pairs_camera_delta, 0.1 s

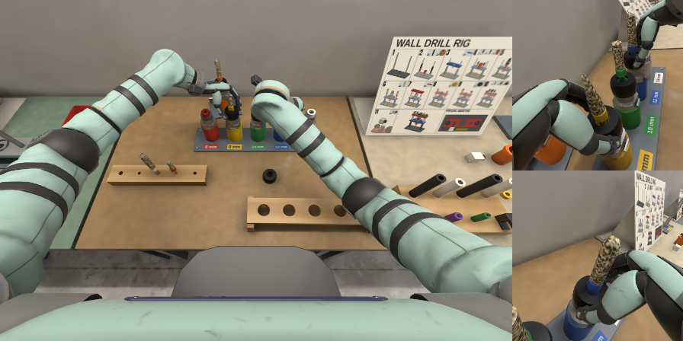R 90 -181 635, -16 4 99, 94 -29 17, 38, tips 11 13 105, 20 64 106, 5 64 105. L -76 -184 637, 35 70 62, -67 65 -35, 39, tips 13 -12 104, 20 -63 106, 5 -63 105. Base. Head 0 56. Camera 1395, 0 -48 -87

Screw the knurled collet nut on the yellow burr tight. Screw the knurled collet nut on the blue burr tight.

R: position x=+0 y=+0 z=+1 rotation rx=+0.0 ry=-1.7 rz=-3.7 grip=-14 thumb thumb_x=+1 thumb_y=+1 thumb_z=+0 | L: position x=-1 y=-1 z=+0 rotation rx=-0.4 ry=-2.0 rz=-3.2 grip=-14 thumb thumb_x=+0 thumb_y=-1 thumb_z=+0 index index_x=+0 index_y=+0 index_z=+0 | base forward=+0 left=+0 turn_left=+0.0
